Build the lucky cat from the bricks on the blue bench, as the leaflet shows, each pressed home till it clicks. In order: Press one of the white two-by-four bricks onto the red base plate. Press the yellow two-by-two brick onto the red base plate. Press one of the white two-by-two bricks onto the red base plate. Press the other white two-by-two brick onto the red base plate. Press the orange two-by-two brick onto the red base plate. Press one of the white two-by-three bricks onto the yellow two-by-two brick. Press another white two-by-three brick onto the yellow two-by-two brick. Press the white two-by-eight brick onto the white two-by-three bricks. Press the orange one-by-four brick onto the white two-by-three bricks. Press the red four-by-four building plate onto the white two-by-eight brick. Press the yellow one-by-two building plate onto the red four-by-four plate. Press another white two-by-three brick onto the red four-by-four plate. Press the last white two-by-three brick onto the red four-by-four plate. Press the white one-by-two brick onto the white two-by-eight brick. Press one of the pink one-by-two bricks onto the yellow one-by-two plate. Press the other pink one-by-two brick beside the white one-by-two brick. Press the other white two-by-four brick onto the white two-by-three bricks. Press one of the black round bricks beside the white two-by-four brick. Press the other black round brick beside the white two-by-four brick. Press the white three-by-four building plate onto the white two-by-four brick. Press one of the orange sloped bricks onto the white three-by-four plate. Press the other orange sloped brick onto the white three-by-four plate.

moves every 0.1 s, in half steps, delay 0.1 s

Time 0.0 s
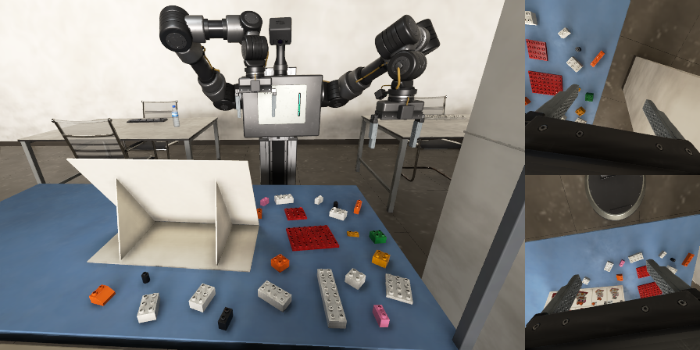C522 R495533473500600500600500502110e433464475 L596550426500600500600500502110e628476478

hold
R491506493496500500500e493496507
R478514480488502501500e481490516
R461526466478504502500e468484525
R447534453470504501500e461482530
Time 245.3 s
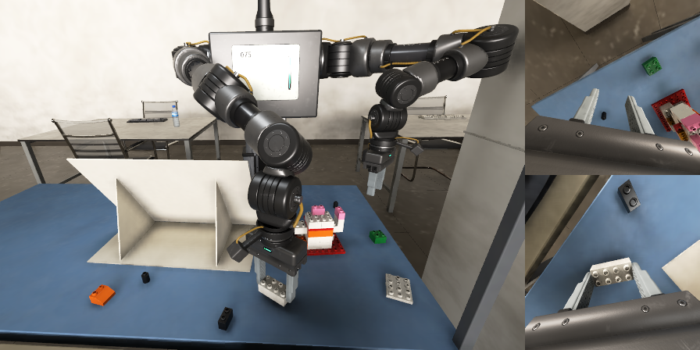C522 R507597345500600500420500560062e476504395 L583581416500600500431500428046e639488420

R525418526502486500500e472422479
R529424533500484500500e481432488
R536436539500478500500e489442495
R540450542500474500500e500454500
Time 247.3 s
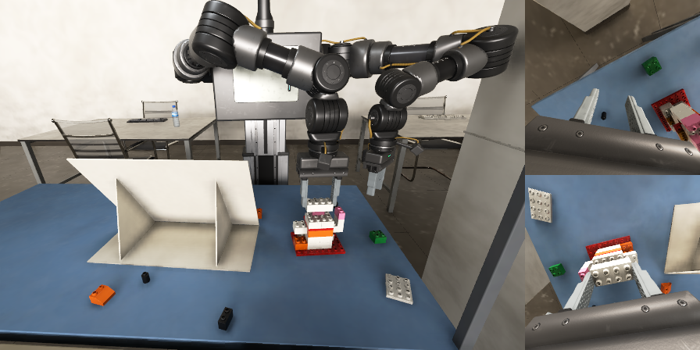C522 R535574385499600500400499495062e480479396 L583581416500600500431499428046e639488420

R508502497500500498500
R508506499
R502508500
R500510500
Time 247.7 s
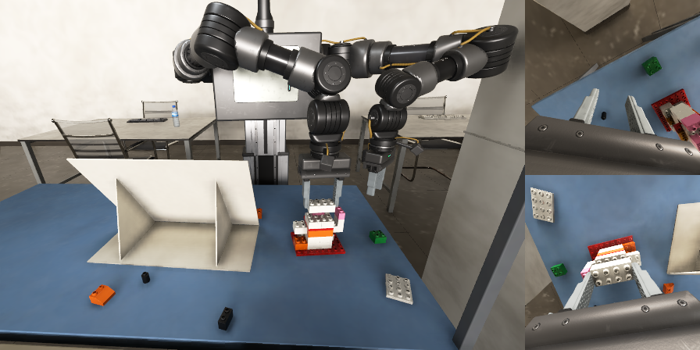C522 R536575385500600500400500495062e481480397 L583581416500600500431500428046e639488420

R500510498
R500512500
R500512502
R500512502
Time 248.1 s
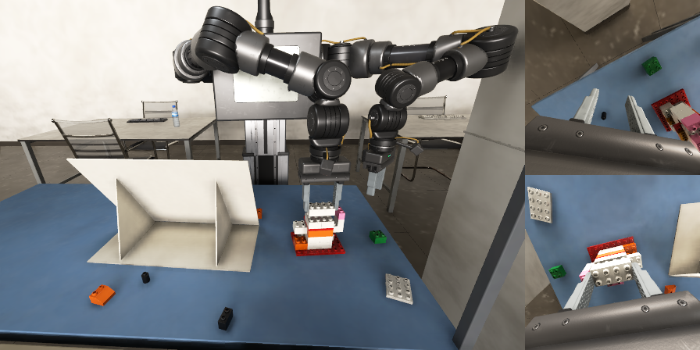C522 R536577385500600500400500495062e481482397 L583581416500600500431500428046e639488420

R500510502
R498510502
R498508500
hold
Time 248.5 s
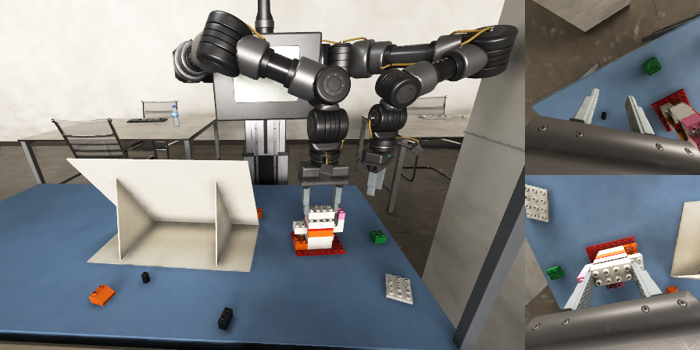C522 R536580385500600500400500495062e481484397 L583581416500600500431499428046e639488420

hold
hold
hold
R502500502
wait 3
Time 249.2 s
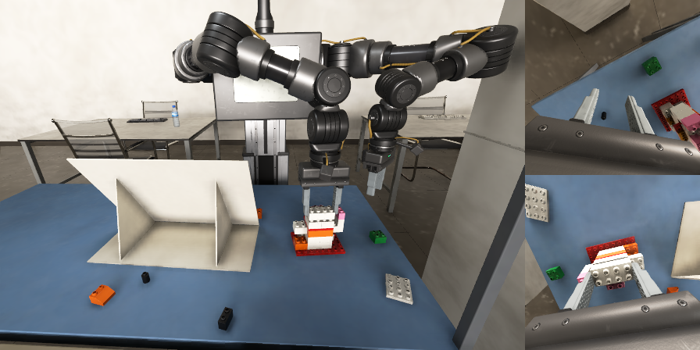C522 R536580385500600500400500495062e482484397 L583581416500600500431500428046e639488420

R500500500
R500502500
R500504500
R500506500
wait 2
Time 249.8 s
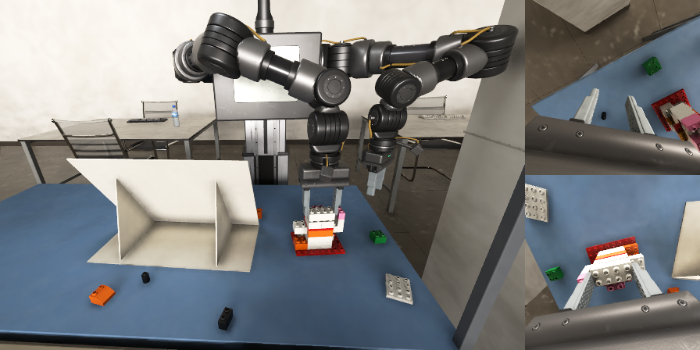C522 R536580385500600500400500495062e482485397 L583581416500600500431499428046e639488420

R500506500
R500510500
R500516500
R500520500
R500522500
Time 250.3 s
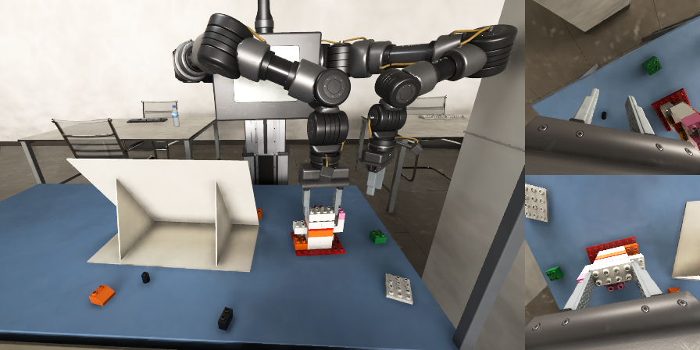C522 R536581385500600500400500495062e482485397 L583581417500600499431499428046e639488420

R500524500
hold
hold
R500518500
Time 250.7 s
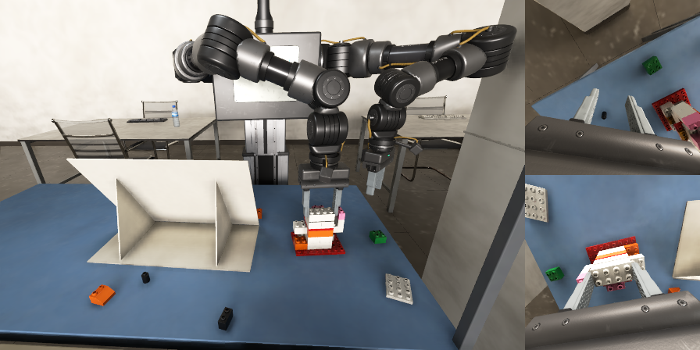C522 R536582385500600500400500495062e482486397 L583581417500600499431499428046e639488420

R500506500
R500504500
R502502500
hold
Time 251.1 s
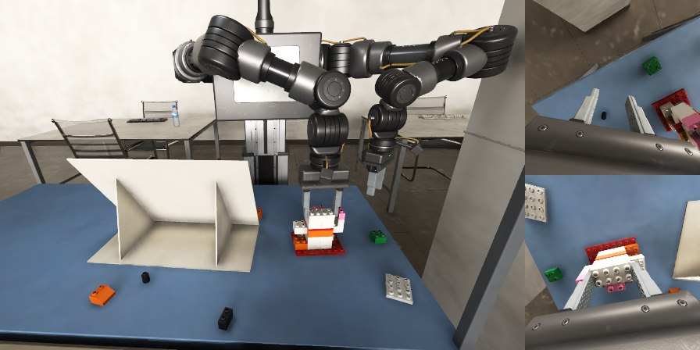C522 R537582385500600500400500495062e482485397 L583581416500600500431500428046e639488420

R500500502
R500500502
hold
hold
R500502500
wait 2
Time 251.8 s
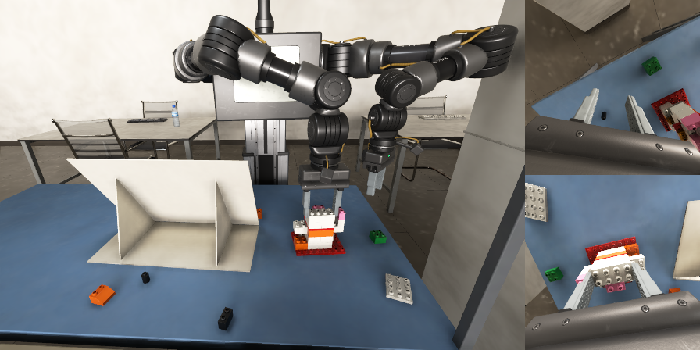C522 R537582385500600500400500495062e482485397 L583581416500600500431499428046e639488420

R500502500500500500515
R500502500500500500506
hold
hold
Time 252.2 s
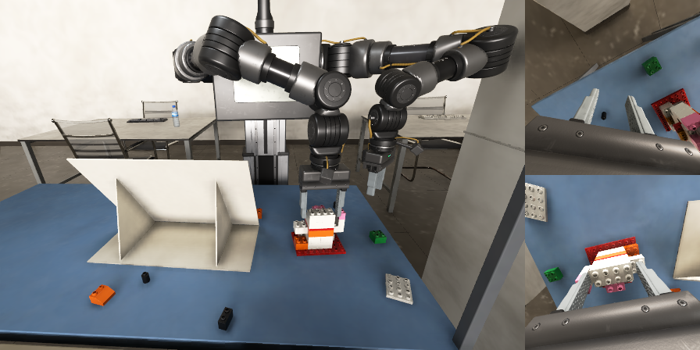C522 R537582385500600500400500495076e482486397 L583581416500600500431500428046e639488420

hold
hold
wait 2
R500496500e502494500 L500496500e498496498
R500484500e502482500 L500484500e498484498
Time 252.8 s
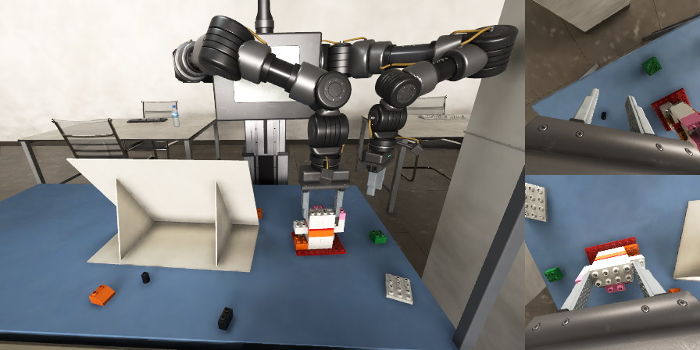C522 R537582385500600500400500495068e482486397 L583581416500600500431500428046e639488420

R500468500e500468500 L500468500e502466500
R498454502e500458500 L498456502e500456502
R498444502e498448500 L498446502e502448500
R500444500e500448500 L500446500e500448500
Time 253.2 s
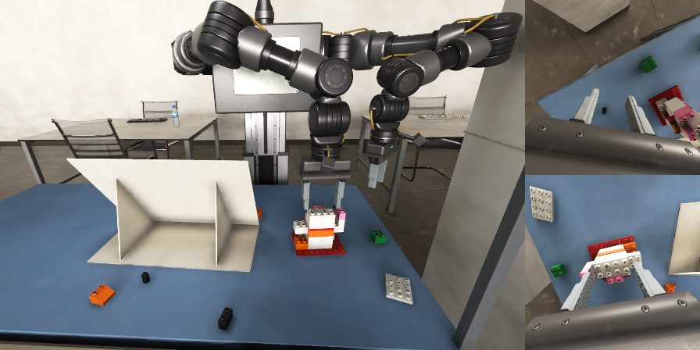C522 R537574385500600500400500495068e482479397 L583574416500600500431499428046e639482420

R500450500e500452500 L500450500e500452500
R500460500e502458500 L500458500e500460500
R500474500e502470502 L500472500e500470498
Re502490502
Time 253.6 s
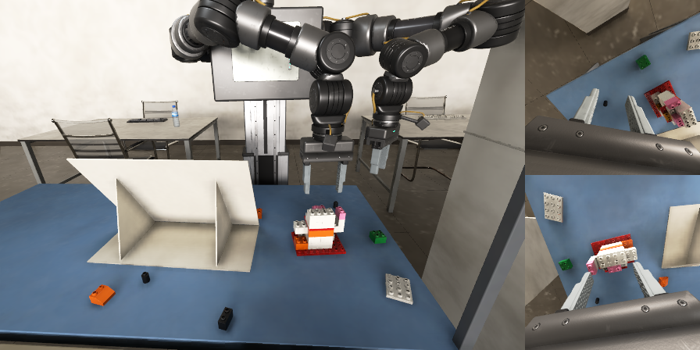C522 R537564385500600500400500495068e482469397 L583563416500600499431499428046e639472420

hold
hold
hold
hold
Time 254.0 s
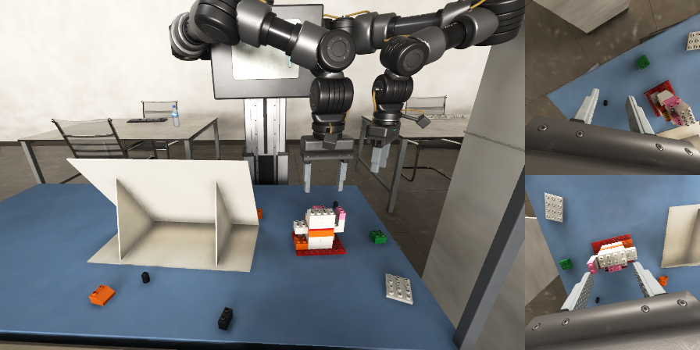C522 R537564385500600500400500495068e482468397 L583563416500600500431500428046e639470420

R490502483500500500460 L498500500500500500479
R482504460500500500460
R476506438500500500460 L500500500
R470506425500500500462
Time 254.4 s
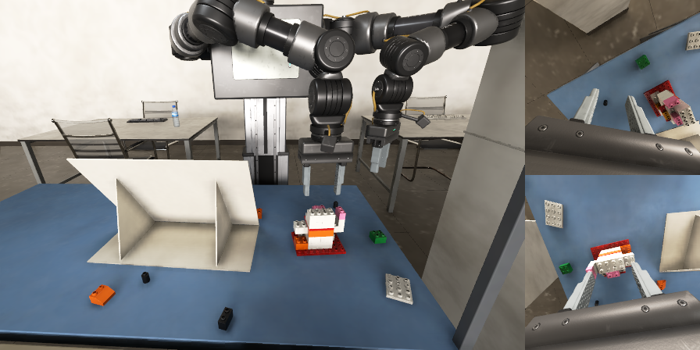C522 R534565377500600500400500495048e481468396 L583563416500600500431499428046e639470420

R468504419500498500500
R464504421 L498500502500502500500
R453510432 L493506507500508500500
R440516444 L487514513500516500500
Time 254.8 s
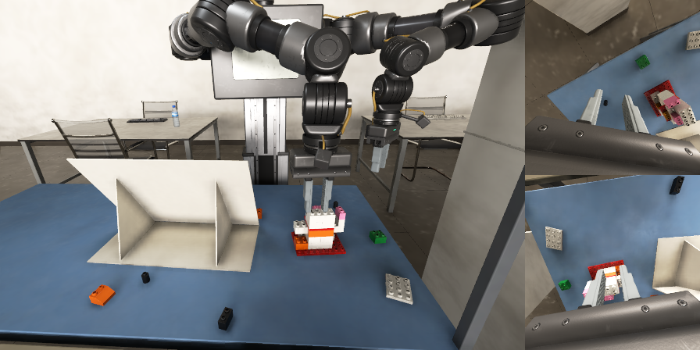C522 R528566363500600500400500494025e481470396 L583563417500600500430499428028e639470420

R430520447500498500500 L480524520500524500500
R426520445 L474528525500528500500
R428520447e467530491 L471530527500530500500
R429520451e469534491 L471532529500532500500
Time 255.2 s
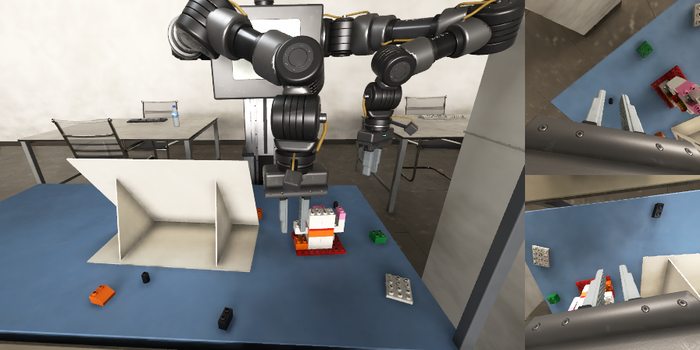C522 R513570351500600500400500493025e475474393 L579569421500600500419500442025e635475416

R424520465500498500500 L471532527500534500500
R420518480 L471532527500532500500
R414518488498498500500 L470530525500532500500
R411518493498496500500 L469532527500532500500
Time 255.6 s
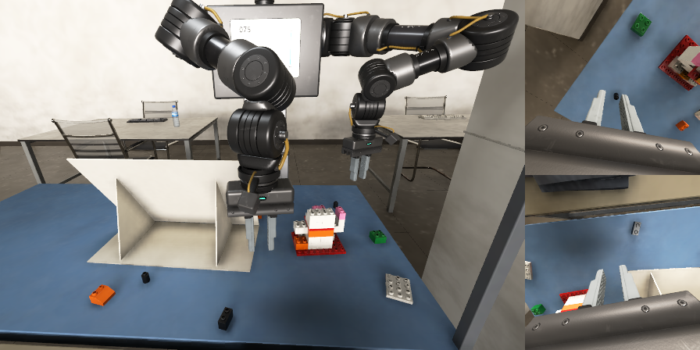C522 R495574344500600500400500492025e460478389 L572576427500600500406500466025e625485409

R409516495500496500500 L471534529500532500500
R409516499 L475538531500532500500
R412520505500498500500 L477544528500532500500
R412522509500496500500 L475548529500532500500
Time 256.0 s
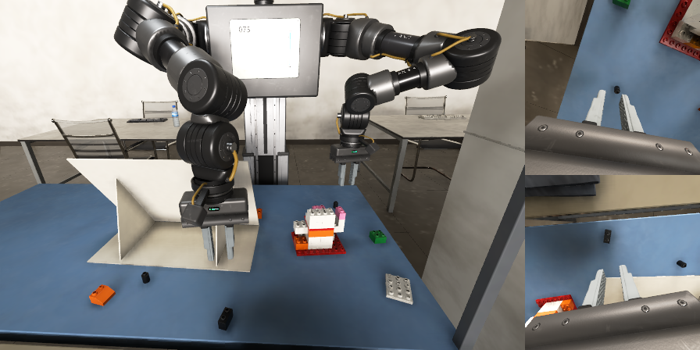C522 R478578343500600500400500490025e447478387 L567583432500600500401500486025e619493406

R415520512 L474550527500530500500
R415520516500498500500 L478550522500526500500e472548505
R417520518500498500500 L487546513500516500500
R420520520500496500500e425514511 L496536504
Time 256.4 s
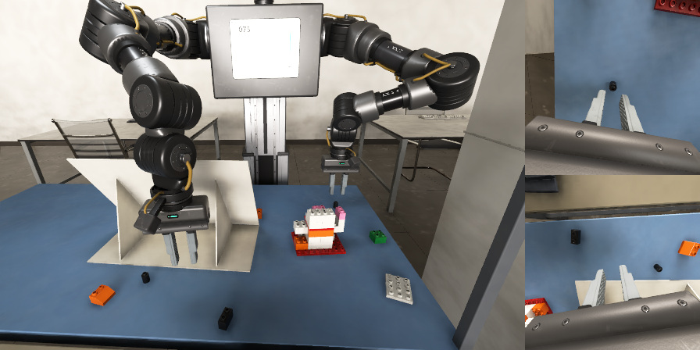C522 R460582346500600500401500488025e430478387 L562594437500600501400500507025e612505406

R418524522 L502522502
R418528526500498500500
R421534532500498500500
R427536535
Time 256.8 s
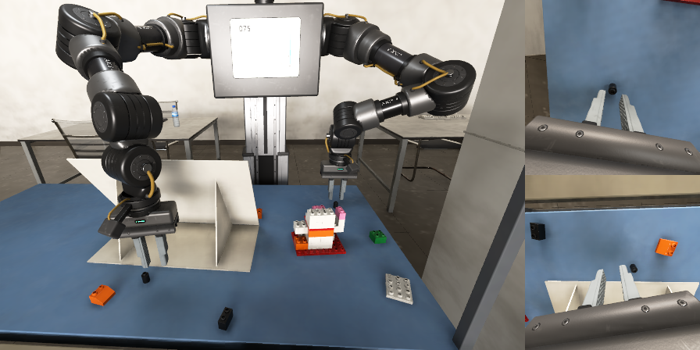C522 R443588351500600500401500486025e414481390 L562598438500600500400500507025e612508409

R443528530500498500500
R462520522
R481510512
hold
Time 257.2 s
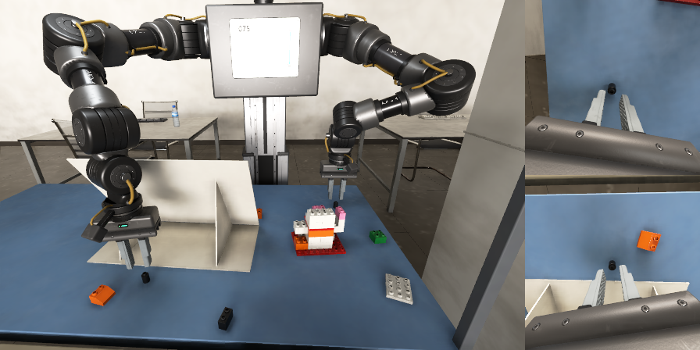C522 R431594356500600500401500485025e403484394 L562598438500600500400500507025e613508409

hold
hold
R503510506500500500494 L498500500500500500494
R503520510
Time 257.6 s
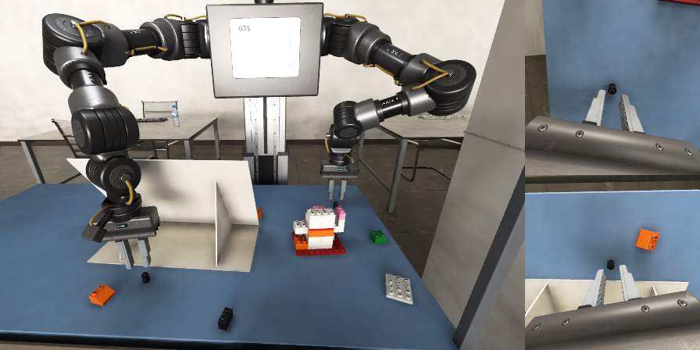C522 R432594357500600500401500485024e403484394 L562598438500600500400500507025e612508409

R503522512 L502504500
R503518510 L504506500
R503516510 L502508500
R502512504 L500508500
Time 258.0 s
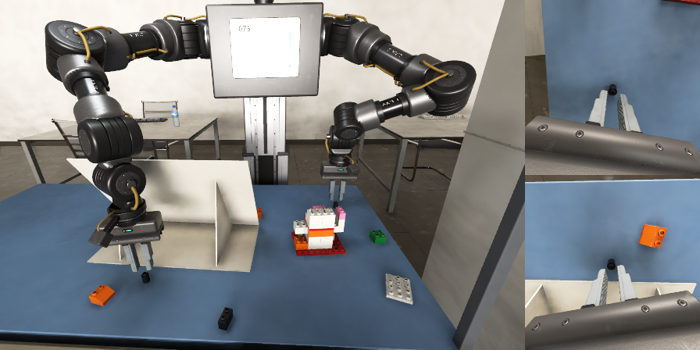C522 R432598359500600500401500484019e403486394 L562599437500600500400500507019e613509409

R500508500
hold
R500500500
L500500502
hold
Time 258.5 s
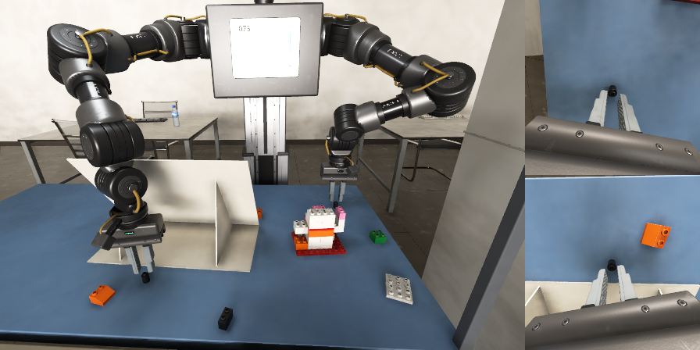C522 R432600359500600500401500484019e404488394 L562600437500600500400500507019e613509410

hold
L500500500500500500493
hold
L502500500
L502502500
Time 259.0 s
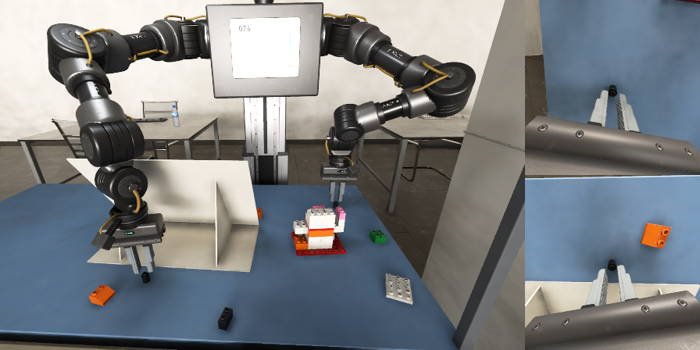C522 R432599359500600500401500484019e404488394 L562600438500600500400500507012e614510410

L502506500
L502506500
L500506500
L500506500
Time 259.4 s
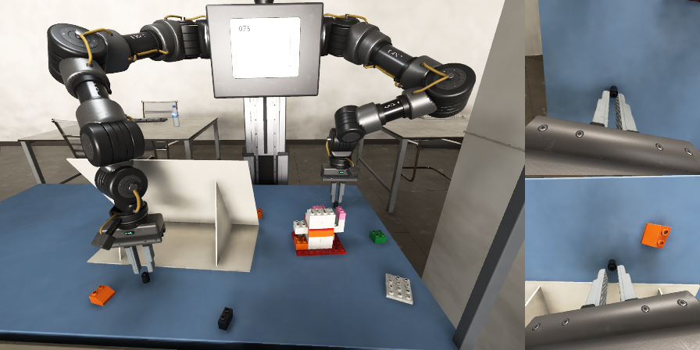C522 R432599359500600500401500484019e404488394 L562601438500600500400500507012e614510411

hold
hold
hold
L500502500
L500504500
L500500500
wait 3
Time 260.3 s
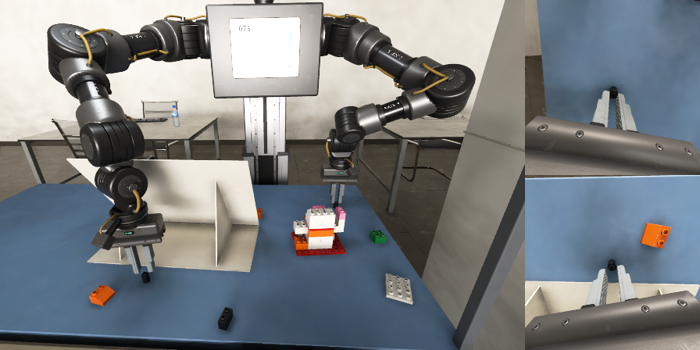C522 R432599359500600500401500484019e404488394 L562601438500600500400500507012e614511411

hold
hold
L500500500500500500496
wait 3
L500500500500500500497
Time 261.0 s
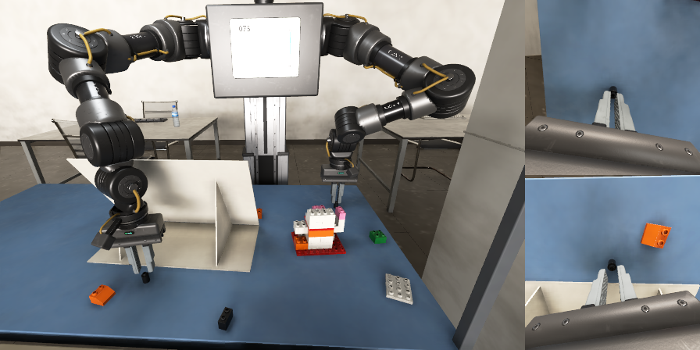C522 R432599359500600500401500484019e404488394 L562601438500600500400500507009e614511411

hold
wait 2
R500500500500500500494
hold
R498500502
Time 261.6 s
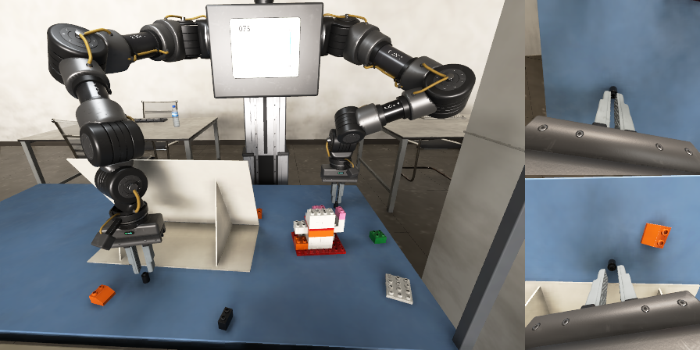C522 R432599359500600500401500485016e404488394 L562601437500600500400500507008e614511411

hold
hold
R502502500
R502504500
